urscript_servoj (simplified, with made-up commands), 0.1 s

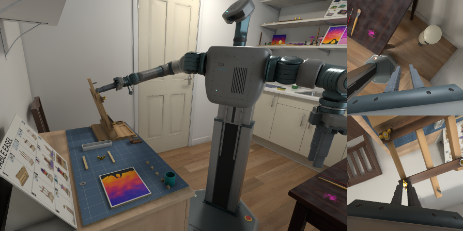R joints 99 139 -113 117 15 -9 93, 290 -798 1067, 85 -45 -28, 53 71 47, 14. L joints 73 76 -71 137 89 -95 -15, 394 374 1017, 0 0 -100, 97 26 0, 30. Torso joints 763. Base. Camera 1107 246 1324, -83 -47 -31, -51 86 5
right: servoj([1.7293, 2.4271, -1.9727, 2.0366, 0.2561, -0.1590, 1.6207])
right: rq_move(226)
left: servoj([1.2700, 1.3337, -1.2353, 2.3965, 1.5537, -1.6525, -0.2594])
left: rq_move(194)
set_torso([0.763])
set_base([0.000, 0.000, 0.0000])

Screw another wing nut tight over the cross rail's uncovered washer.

right: servoj([1.7313, 2.4279, -1.9738, 2.0333, 0.2639, -0.1504, 1.6276])
right: rq_move(197)
set_base([0.000, 0.000, 0.0005])
